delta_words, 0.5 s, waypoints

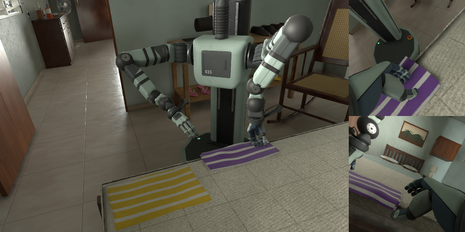R 48 560 892, 57 76 -31, 9 -43 -90, 60, tips 13 3 104, 18 76 106, 4 76 105, -10 76 102. L 334 608 859, 30 85 -43, 17 -49 -85, 30, tips 12 -18 104, 17 -60 105, 4 -61 105, -11 -61 102. Camera 636, -3 47 88, 100 7 0

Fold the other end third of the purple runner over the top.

R right 37 down 26 near 3 tipnear 31 ccw 12 tipleft 14 open 1t500500500i500500500m500501500r500500500 L down 1 tipaway 0t500500500i500500500m499500500r500500500
